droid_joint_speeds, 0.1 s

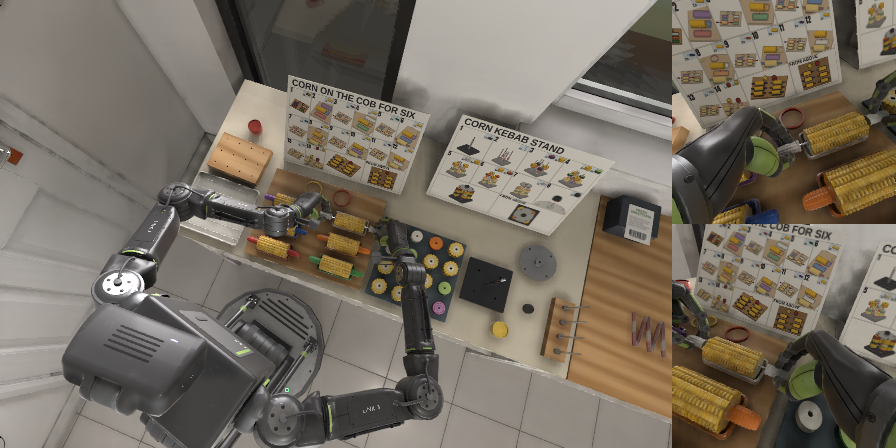R joints 64 50 -80 86 94 -26 11, 572 -150 53, -1 51 -86, 93 32 18, 9, tips 15 34 124, 24 58 125, 6 59 125, -10 43 56, -22 42 51. L joints 55 28 -73 106 22 -76 100, 522 20 51, 14 -40 -90, -95 -31 -1, 11, tips 15 -33 124, 24 -59 126, 6 -59 125, -10 -43 56, -22 -42 51. Torso joints 354. Base. Camera 268 -205 1159, 22 15 -96, 57 -82 0

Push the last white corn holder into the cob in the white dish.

[0.02, -0.04, -0.03, 0.01, -0.10, 0.02, 0.12, 1.00, 0.004, 0.025, -0.019, -0.003, -0.011, -0.006, -0.002, -0.013, -0.006, 0.000, 0.000, 0.000, 0.000, 0.000, 0.000, 0.01, -0.06, 0.00, -0.05, -0.01, -0.01, 0.00, 1.00, 0.001, -0.027, -0.012, -0.001, 0.012, -0.006, 0.002, 0.011, -0.007, 0.000, 0.000, 0.000, 0.000, 0.000, 0.000, 0.000, 0.000, 0.000, 0.00]
